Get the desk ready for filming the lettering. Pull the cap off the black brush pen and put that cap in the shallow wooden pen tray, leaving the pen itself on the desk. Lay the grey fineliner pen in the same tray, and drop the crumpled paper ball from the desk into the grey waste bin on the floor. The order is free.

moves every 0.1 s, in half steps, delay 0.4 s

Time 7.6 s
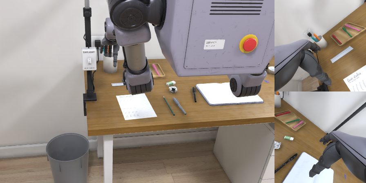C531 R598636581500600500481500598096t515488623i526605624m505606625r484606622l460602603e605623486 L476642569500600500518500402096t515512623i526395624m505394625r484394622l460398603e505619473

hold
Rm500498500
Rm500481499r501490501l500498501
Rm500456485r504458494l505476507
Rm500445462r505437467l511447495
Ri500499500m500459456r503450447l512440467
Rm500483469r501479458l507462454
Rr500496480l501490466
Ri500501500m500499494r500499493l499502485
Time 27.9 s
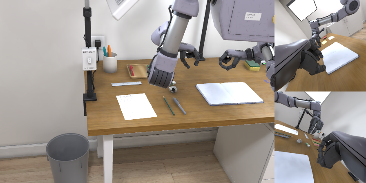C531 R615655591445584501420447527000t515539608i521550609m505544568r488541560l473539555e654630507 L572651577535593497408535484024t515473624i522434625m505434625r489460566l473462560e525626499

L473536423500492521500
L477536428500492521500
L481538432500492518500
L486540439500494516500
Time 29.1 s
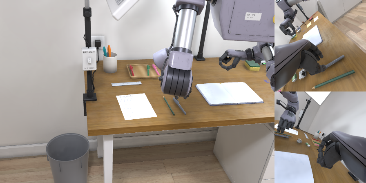C531 R615656591445584501420447527000t515539608i521550609m505544568r488541560l473539555e654630507 L557674539501600500405501470024t515473624i522434625m505434625r489460566l473462560e536609456

hold
hold
hold
L500502500
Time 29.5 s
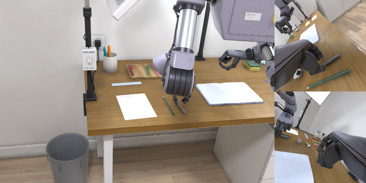C531 R615656591445584501420447527000t515539608i521550609m505544568r488541560l473539555e654630507 L558677538500600500405500470024t515473624i522434625m505434625r489460566l473462560e537609456

L500506500502500501500
L497510500
L497514500
L497516500
L500514500
L500510500
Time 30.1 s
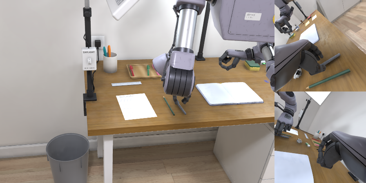C531 R615656591445584501420447527000t515539608i521550609m505544568r488541560l473539555e654630507 L557678538500600500405500470024t515473624i522434625m505434625r489460566l473462560e537609456

L498508499
hold
hold
L500500500
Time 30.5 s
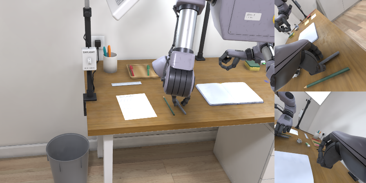C531 R615656591445584501420447527000t515539608i521550609m505544568r488541560l473539555e654630507 L557681538500600500405500470024t515473624i522434625m505434625r489460566l473462560e537609457

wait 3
L502502501i500501500m500501500
Lt500496500i500504500m500504500
Li500504500
Li500505500m500504500
Lt500497500i500505500m500504500
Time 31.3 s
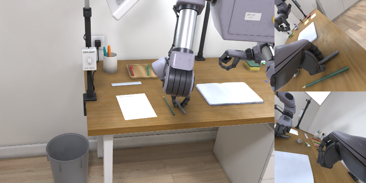C531 R615656591445584501420447527000t515539608i521550609m505544568r488541560l473539555e654630507 L557682538500600501405500470024t515473624i522434625m505434625r489460566l473462560e537609457

Lt500497500i500505500m500504500
Lt500497500i499506499m500504500
Lt500497500i499506499m500504500
Lt500497500i499505500m500505500
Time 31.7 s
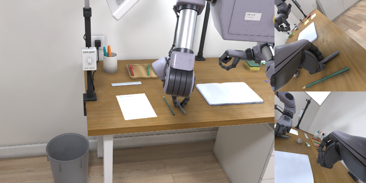C531 R615656591445584501420447527000t515539608i521550609m505544568r488541560l473539555e654630507 L557682538500600501405500470016t515469624i522437625m505438625r489460566l473462560e537610457

Lt500501500i500499500m500501500
Lt500496499i500501499m500501499r500500498l500500498
Lt500495498r500500497
Lt500494499i500503500m500503499r500500497l500500497
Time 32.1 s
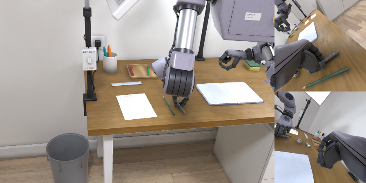C531 R615656591445584501420447527000t515539608i521550609m505544568r488541560l473539555e654630507 L557682538500600501405500470008t515466624i521443625m505443625r489460566l473462560e537610457

Lr500500497
Li500503499r500500497l500500498
Li500502499r500500497l500500498
Lr500499498l500500498
